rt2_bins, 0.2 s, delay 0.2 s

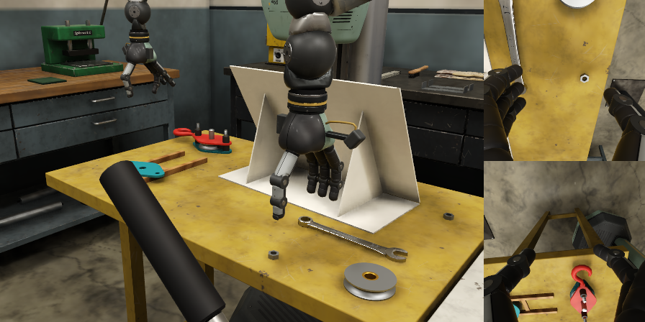R 461 -297 1003, 0 0 -100, -94 -33 0, 72, tips 0 -46 145, 23 103 129, 0 44 147, -23 102 129. L 447 556 961, 0 -1 -100, 95 32 0, 100, tips 0 60 145, 23 -58 147, 0 -58 147, -23 -58 147. Base. Camera 864 1139 1263, -44 -84 -32, -89 46 0

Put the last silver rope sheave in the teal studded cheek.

0 128 128 128 128 128 128 109 128 128 128 128 128 128 128 128 128 128 128 128 119 160 125 128 128 128 52 128 128 128 128 128 128 128 128 128 128 128 128 128 128 128
